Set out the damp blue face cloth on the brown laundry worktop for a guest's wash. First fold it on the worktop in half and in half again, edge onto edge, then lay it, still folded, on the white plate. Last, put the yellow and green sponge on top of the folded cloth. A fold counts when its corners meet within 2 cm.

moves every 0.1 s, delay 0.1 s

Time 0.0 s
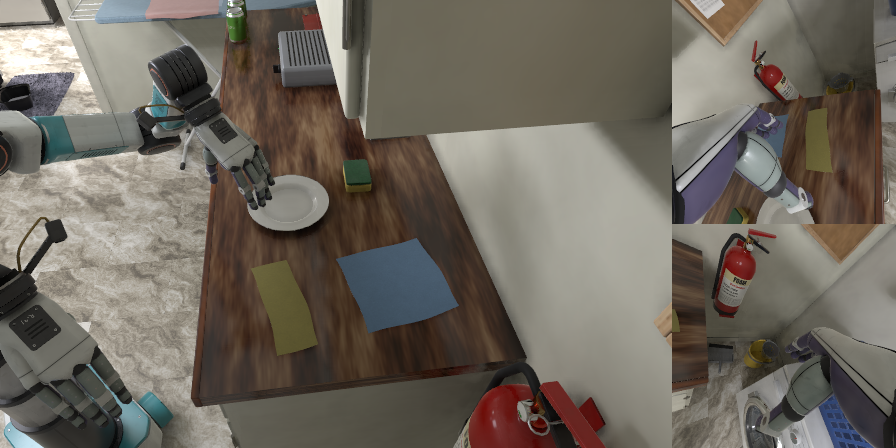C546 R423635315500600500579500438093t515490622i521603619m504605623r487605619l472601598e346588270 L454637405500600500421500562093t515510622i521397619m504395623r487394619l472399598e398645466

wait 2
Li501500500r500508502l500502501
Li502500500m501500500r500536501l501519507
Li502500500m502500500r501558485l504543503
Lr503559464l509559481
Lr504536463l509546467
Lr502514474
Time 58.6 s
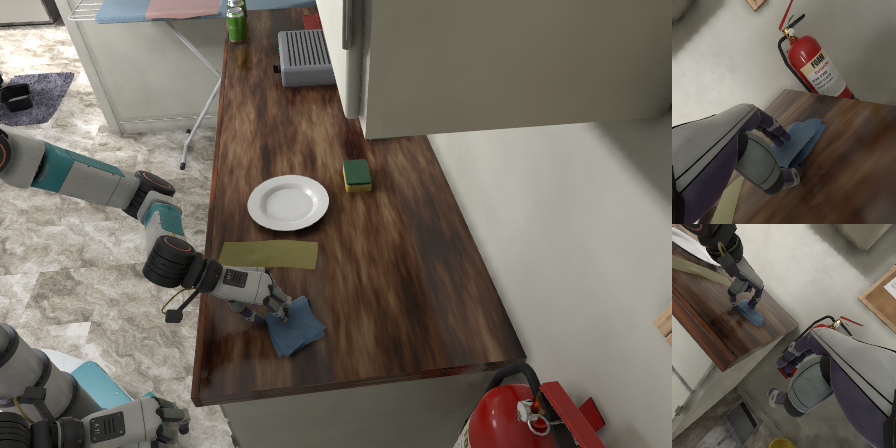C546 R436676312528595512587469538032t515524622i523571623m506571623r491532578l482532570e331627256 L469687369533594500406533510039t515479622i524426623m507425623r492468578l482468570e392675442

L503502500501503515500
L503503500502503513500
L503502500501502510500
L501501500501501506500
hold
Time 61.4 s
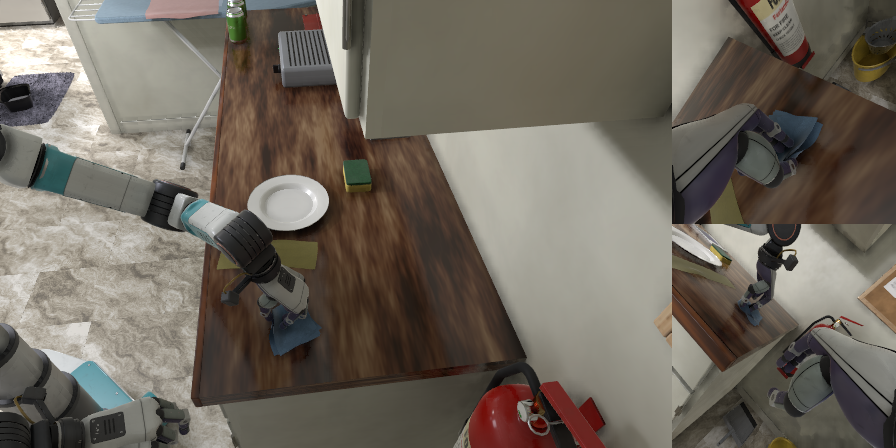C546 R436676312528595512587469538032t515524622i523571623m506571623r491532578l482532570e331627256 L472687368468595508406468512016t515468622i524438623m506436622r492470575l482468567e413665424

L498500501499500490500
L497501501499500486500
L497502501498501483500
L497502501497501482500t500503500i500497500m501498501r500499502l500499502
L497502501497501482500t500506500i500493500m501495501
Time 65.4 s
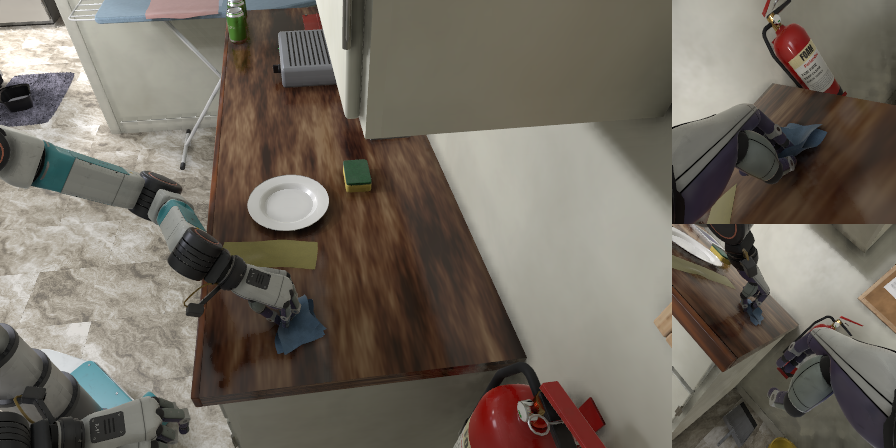C546 R436676312528595512587469538032t515524622i523571623m506571623r491532578l482532570e331628256 L475688368525597500404525515000t514463622i523448620m502448622r492469575l482468567e397673440

Li497514494r500501496l502500496
Lr500501496l501501496
Lr500501496l500501496
Lm499516492r500501496l500501496
Lt504469484r500501496
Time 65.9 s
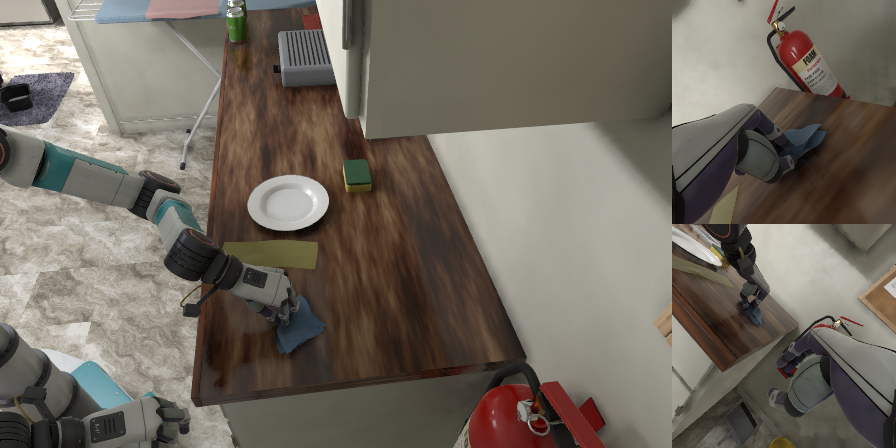C546 R436676312528595512587469538032t515524622i523571623m506571623r491532578l482532570e331627256 L475688368527596499405527515000t515463622i524449620m505447623r492471570l483470561e397673440

Lm499516491r500501496l501500498
Lt504468484i496514494r500500496l500499498
L500499500m498517491
L501494501r500500497
L503488502501499500500r500499497
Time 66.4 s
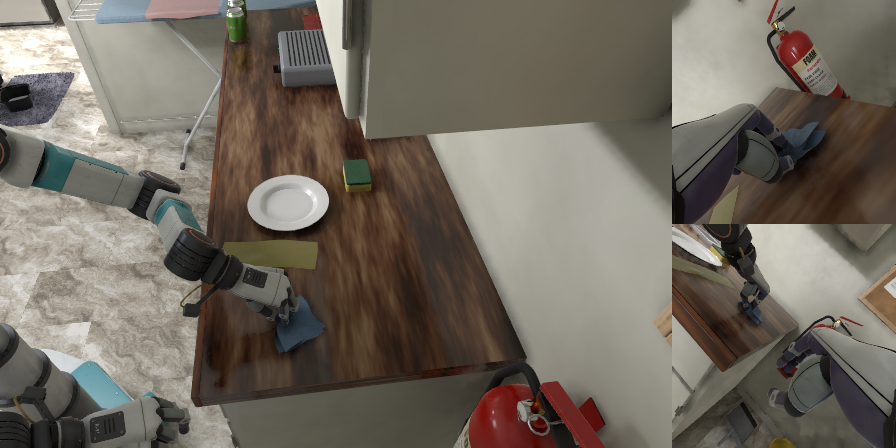C546 R436676312528595512587469538032t515524622i523571623m506571623r491532578l482532570e331627256 L475687368527596499405527515000t514463622i521449620m506448623r492472565l483469557e397673440

L505480502t505468483
L507472503500499501500
L509464504500498501500
L511459505500498501500
L512459509500498501500
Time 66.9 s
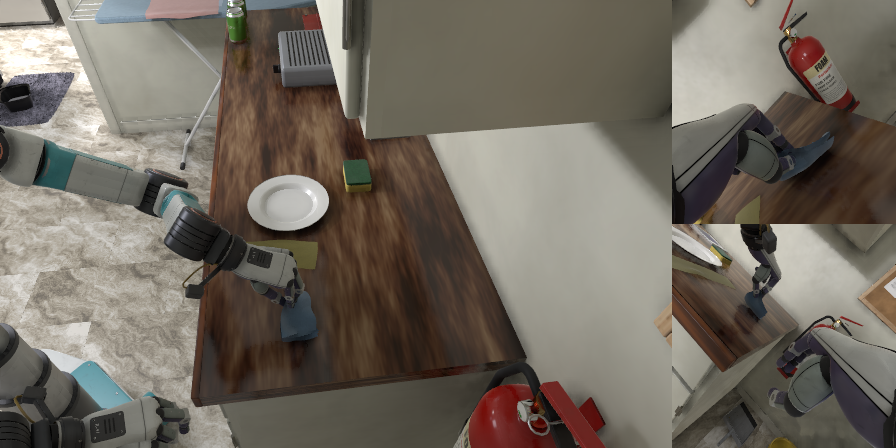C546 R436676312528595512587469538032t515524622i523571623m506571623r491532578l482532570e331627256 L479673370526596501404526512000t514463622i521449620m506448624r492471564l483469556e403669438

L513462515500497501500e517480501
L514468523500497500500
L515476531500497499500
L514485537500497498500
L512492541500497498500
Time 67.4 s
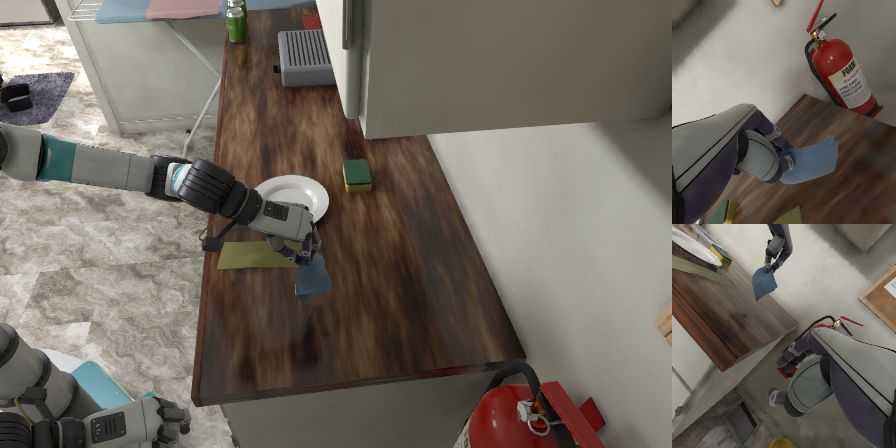C546 R436676312528595513587469538032t515524622i523571623m506571623r491532578l482532570e331627256 L487656382526597502404526507000t514463622i521449620m506448624r492471564l483469556e410659440

L512497542500497498500
L513498541501497498500
L513498540501497498500
L513498541500497497500
L512498542500497497500
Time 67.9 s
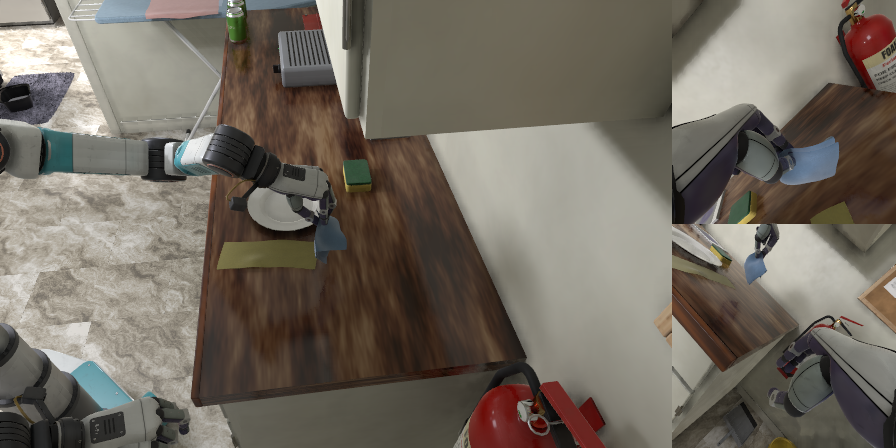C546 R436676312528595512587469538032t515524622i523571623m506571623r491532578l482532570e331627256 L495654405529595504404529502000t514463622i521449620m506448624r492471564l483469556e405656452

L512498543500497498500
L511499543500496498500
L510499543501497498500
L509500543501498497500
L507501542500498496500
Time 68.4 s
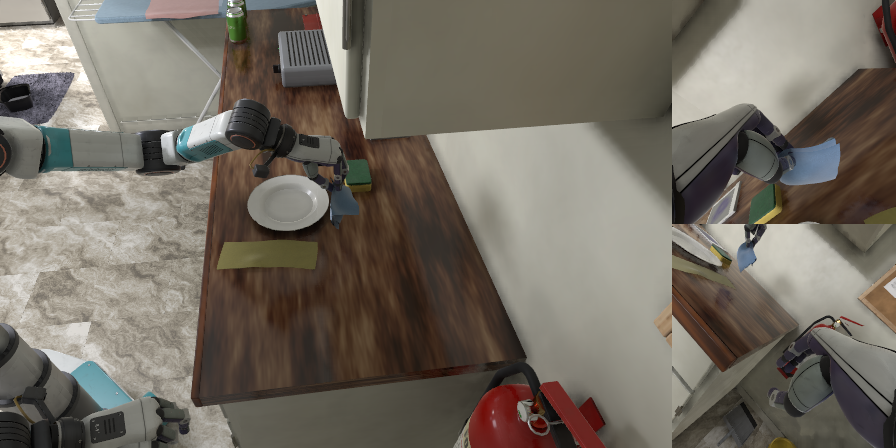C546 R436676312528595512587469538032t515524622i523571623m506571623r491532578l482532570e331627256 L502653429533594506406534497000t514463622i521449620m506448624r492471564l483469556e399656458

L504503542500498496500
L502503540501499496500
L500504534501499496500
L499504527501499496500
L499503519
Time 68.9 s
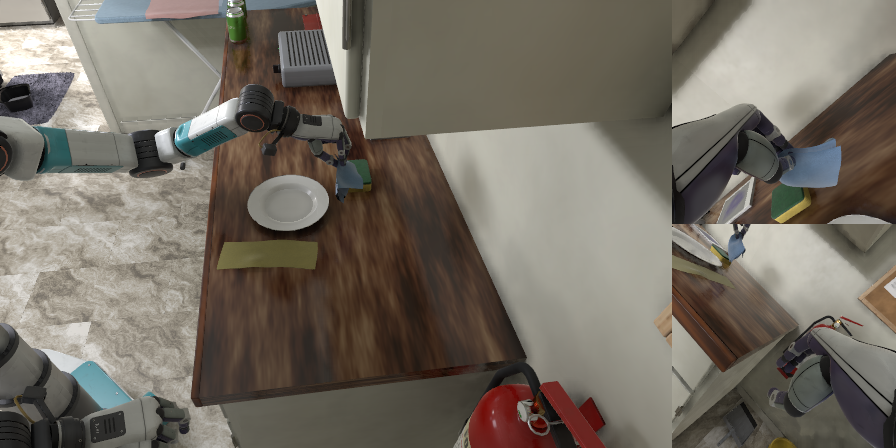C546 R436676312528595512587469538032t515524622i523571623m506571623r491532578l482532570e331627256 L504655450540591506409540495000t514463622i521449620m506448624r492471564l483469556e392659461

L500501512500500498500
L500500505
hold
hold
hold
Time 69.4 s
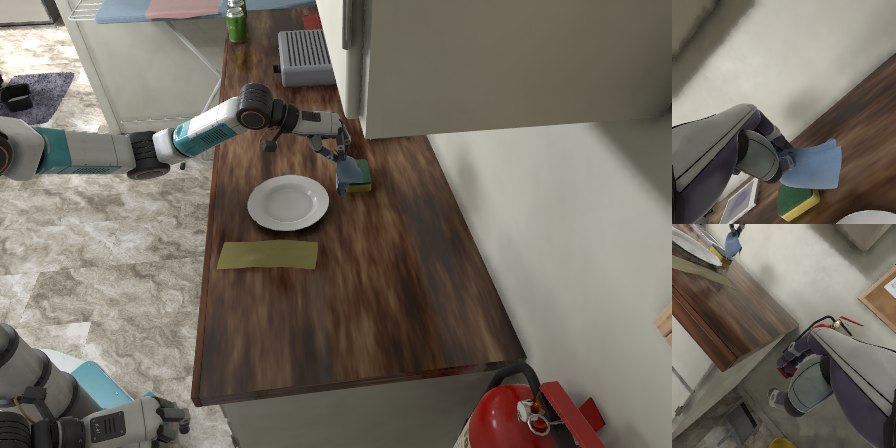C546 R436676312528595512587469538032t515524622i523571623m506571623r491532578l482532570e331627256 L504656455542590507410543495000t514463622i521449620m506448624r492471564l483469556e390661462

hold
R499499501
L499498500
R500500500
R500499500
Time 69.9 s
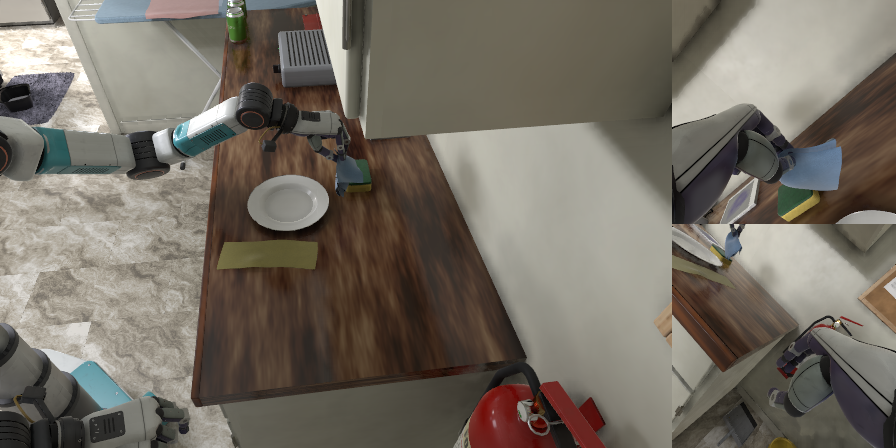C546 R436676312528595512587469538032t515524622i523571623m506571623r491532578l482532570e331627256 L504656454542590507410543495000t514463622i521449620m506448624r492471564l483469556e390661462

R500499500
hold
R499500500
hold
hold
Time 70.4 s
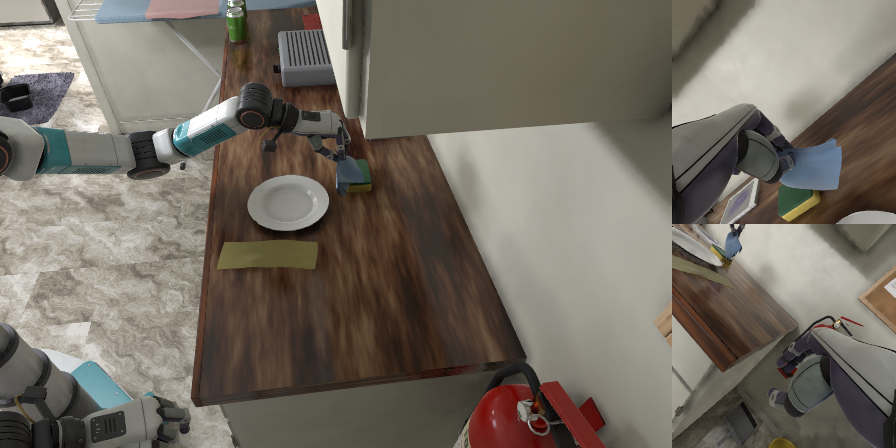C546 R436676312528595512587469538032t515524622i523571623m506571623r491532578l482532570e331627256 L504655455542590507410543495000t514463622i521449620m506448624r492471564l483469556e390661462

hold
hold
hold
hold
hold
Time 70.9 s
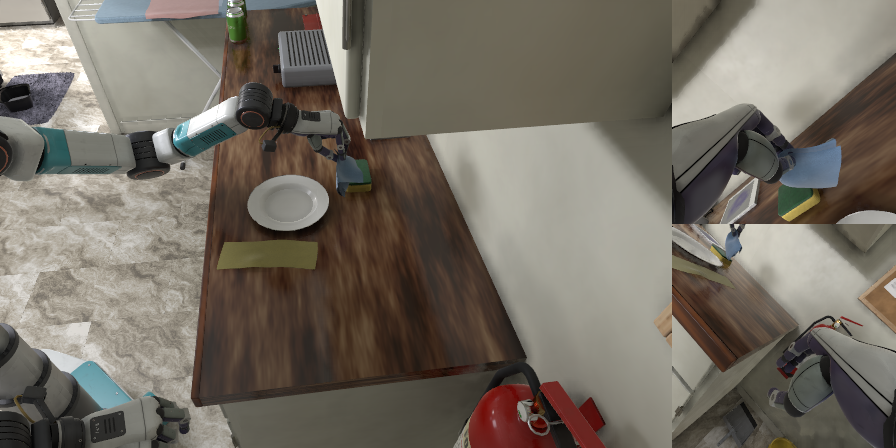C546 R436676312528595512587469538032t515524622i523571623m506571623r491532578l482532570e331627256 L504655455542590507410543495000t514463622i521449620m506448624r492471564l483469556e390661462

L498505501
L495510501500501499500
L491515502500501498500
L485518502500500497500
L479517501500500497500
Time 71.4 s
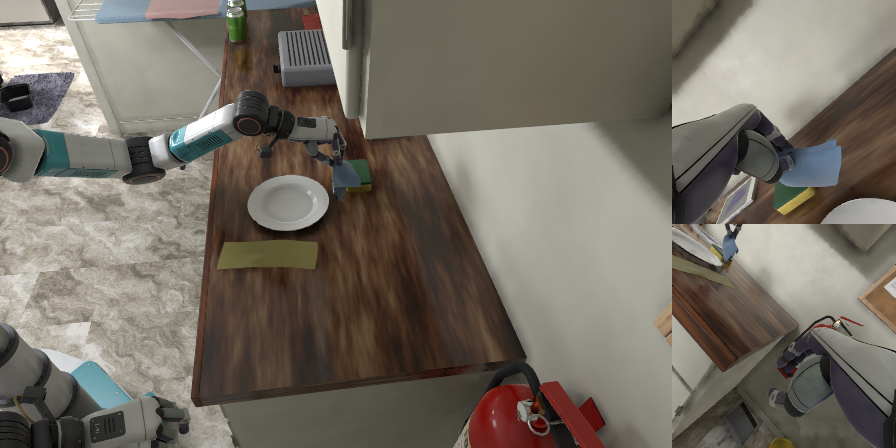C546 R436676312528595512587469538032t515524622i523571623m506571623r491532578l482532570e331627256 L501661455544589506411545496000t514463622i521449620m506448624r492471564l483469556e386664461

L475514500500500498500e472516500
L473514500500500498500
L473515500500500498500
L475516499500500498500
L476517499500500498500
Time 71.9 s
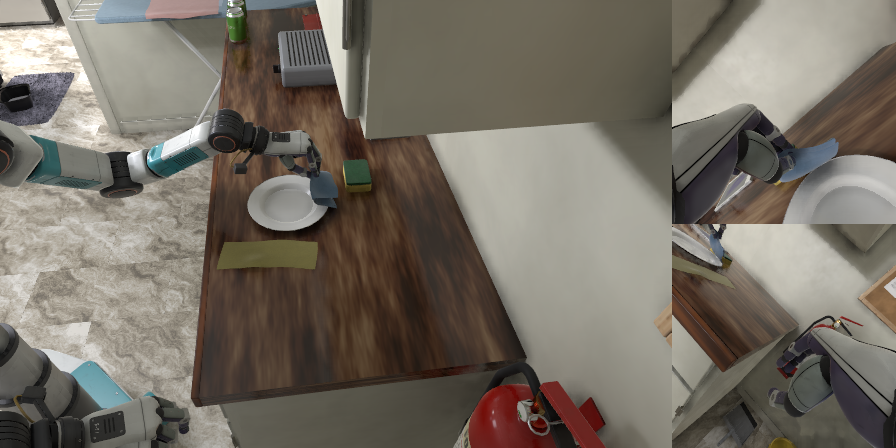C546 R436676312528595512587469538032t515524622i523571623m506571623r491532578l482532570e331627256 L487669455549587506413549496000t514463622i521449620m506448624r492471564l483469556e371674460

L476519500
L476519499500500499500
L476518499500501498500
L476517499
L478515499500500499500
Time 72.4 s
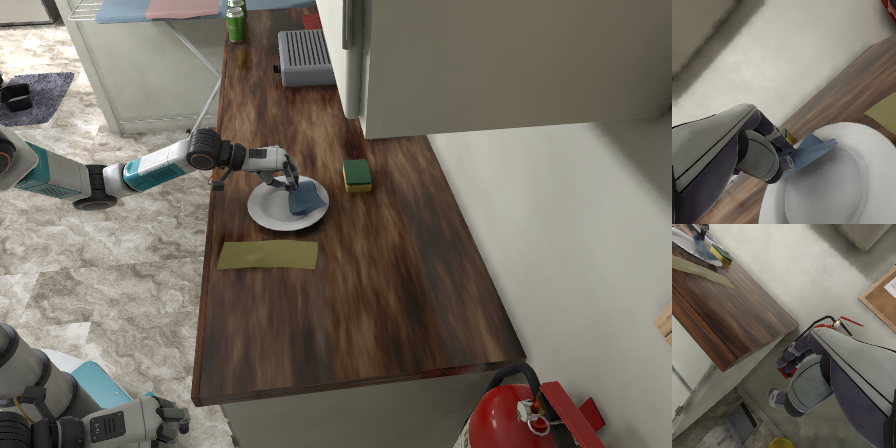C546 R436676312528595512587469538032t515524622i523571623m506571623r491532578l482532570e331627256 L474680455551586506414552496000t514463622i521449620m506448624r492471564l483469556e354680456

L482512499
L488509499
L492505499500500500500
L496502500
hold
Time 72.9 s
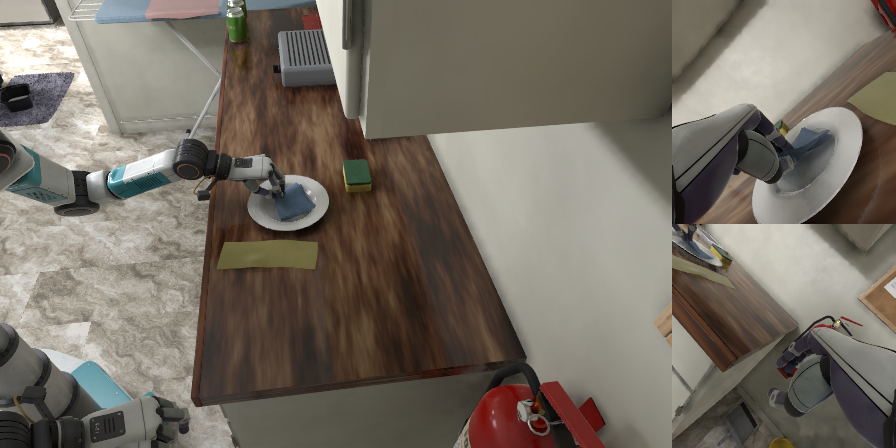C546 R436676312528595512587469538032t515524622i523571623m506571623r491532578l482532570e331627256 L466685454552585506415553496000t514463623i521449620m506448624r492471564l483469556e344683453

hold
L500500500
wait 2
L500500500
L500501500
hold
L500500501
hold
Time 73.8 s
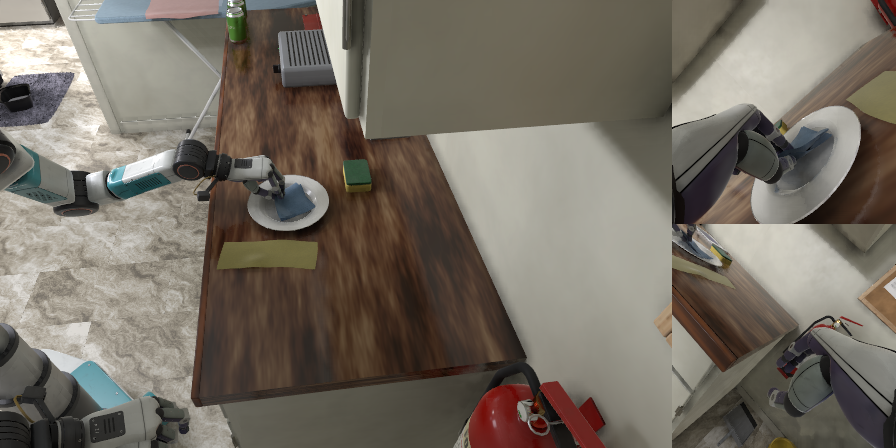C546 R436676312528595512587469538032t515524622i523571623m506571623r491532578l482532570e331627256 L466685454552585506415552496000t514463623i521450620m506448624r492471564l483469556e343683453

hold
hold
L500499499500500499500t505471486i499512495m499513492r499500501l500500502
Lt503487493i502499500m500501496r499499504l501500506
Lt501506499i503486503m500485500r499500506l500500508
Lt501513500i502481503m500484500r499498511l500500507
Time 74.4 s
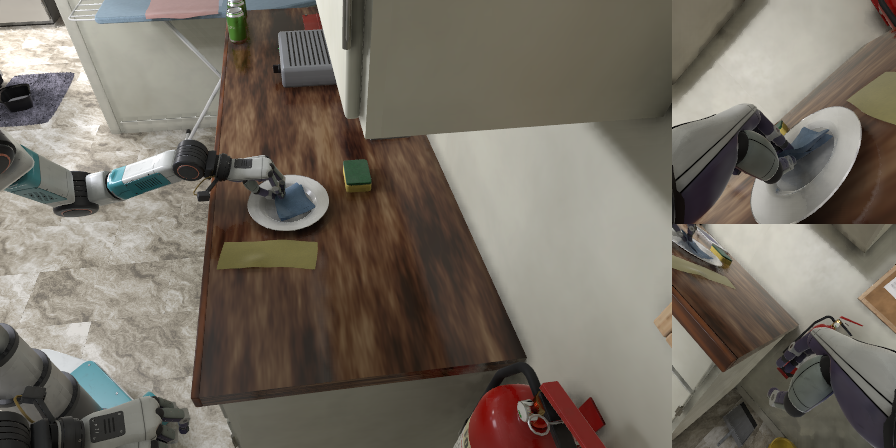C546 R436676312528595512587469538032t515524622i523571623m506571623r491532578l482532570e331627256 L467685454553585506415553496000t514463622i521449620m506446623r492471566l483469558e343683453

Lt500517501i501482502m500484500
L499499500t500510501i500491500m500493500r500498506
L497498500t500503500i500498499l500499506
R500499500 L494498500
L493498499
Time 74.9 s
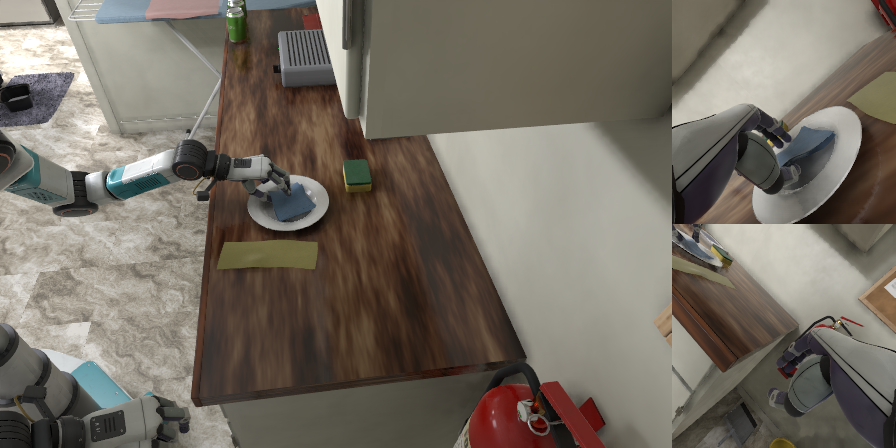C546 R436676313528595512587469539032t515524622i523571623m506571623r491532578l482532570e331627256 L466685454553585506415553496034t515477622i524429623m506428623r491468577l483469567e343683453

R500500499 L492497498
L491496499l500499501
L490496499
L489494499
L489491500
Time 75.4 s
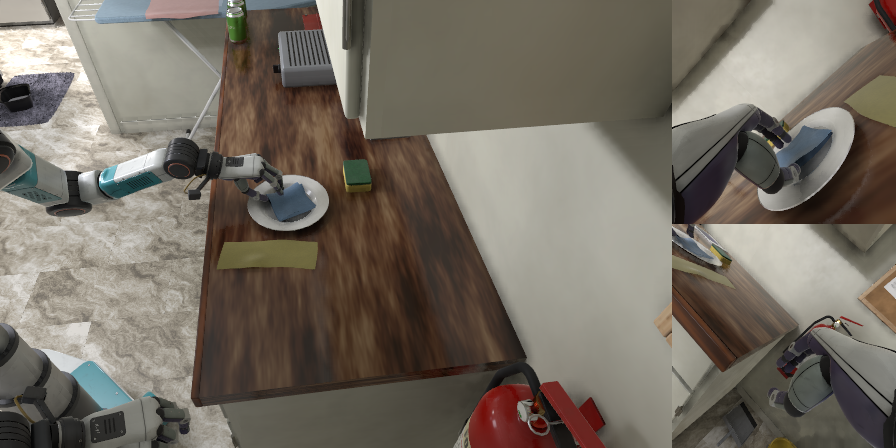C546 R436676312528595512587469538032t515524622i523571623m506571623r491532578l482532570e331627256 L461683454553585506415553496033t515476622i523429623m506428623r491468579l482468570e338683453

L488488501
L488487500
L489484499
L491482499
L494485500
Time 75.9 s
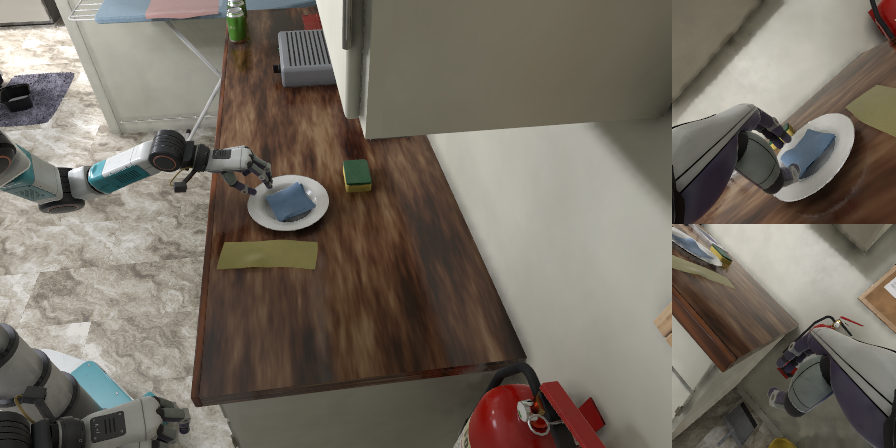C546 R436676312528595512587469538032t515524622i523571623m506571623r491532578l482532570e331628256 L455676453553585506415553496033t515476622i523429623m506428623r491468579l482468570e334681454

L496490500
L498495500
L499498500
hold
hold
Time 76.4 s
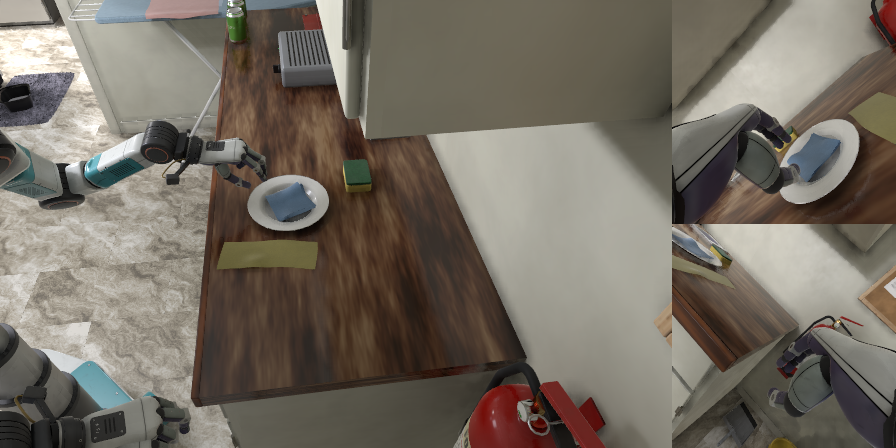C546 R436676312528595512587469538032t515524622i523571623m506571623r491532578l482532570e331628256 L453672453553585506415553496033t515476622i523429623m506428623r491468579l482468570e334679456

L503501491500500503500t500502500i500497500m500498500
L507502480499500508500t500506500i500494500m500494500
L511502470499501512500t500509500i500491500m500491500
L513504462499501515500t500510500i500490500m500490499
L513505458499501517500t500511500i500489500m500490499
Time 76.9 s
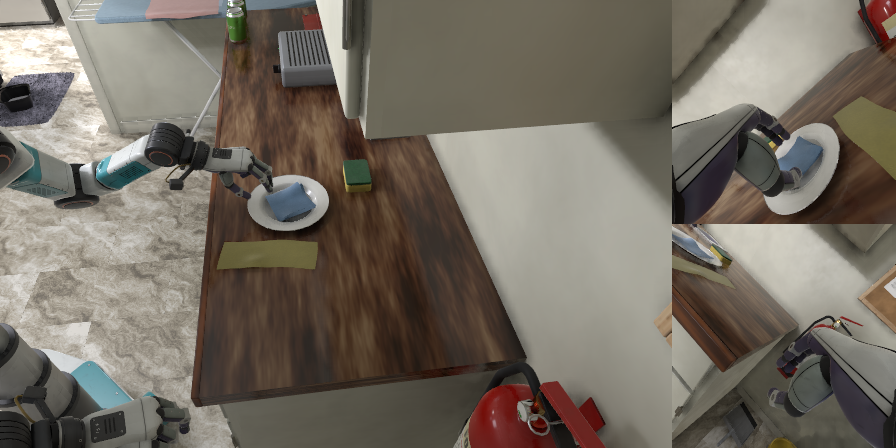C546 R436676312528595512587469538032t515524622i523571623m506571623r491532578l482532570e331628256 L456673443541591505409541496047t515483622i523422623m506421623r491468579l482468570e343680457

L514505458499502517500t500510500i500490500m500491500
L514508458498502517500
L513513460498501517500
L510519468499501514500
L506523476500501511500m500499500
